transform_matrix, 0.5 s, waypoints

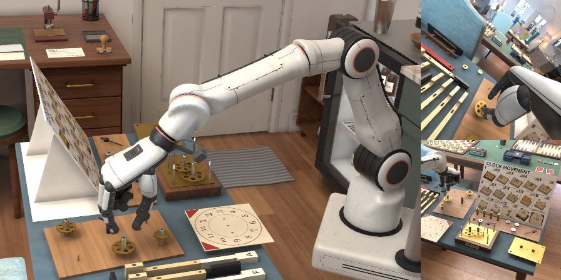R 565 502 90, 3 2 -100, 77 64 3, 13, tips 21 41 177, 21 91 179, 9 62 105, -14 57 94, -30 56 84. Base. Camera 70 1614 913, 25 -86 -45, -95 -31 7
matrix: -0.641 0.767 0.025 0.565 0.767 0.641 0.022 0.502 0.000 0.033 -0.999 0.090; gripper: 0.013; thumb: 0.021 0.041 0.177; index: 0.021 0.091 0.179; middle: 0.009 0.062 0.105; ring: -0.014 0.057 0.094; little: -0.030 0.056 0.084
base: 0.000 0.000 0.000

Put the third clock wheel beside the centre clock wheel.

matrix: -0.639 0.769 0.035 0.572 0.769 0.638 0.030 0.499 0.001 0.046 -0.999 0.055
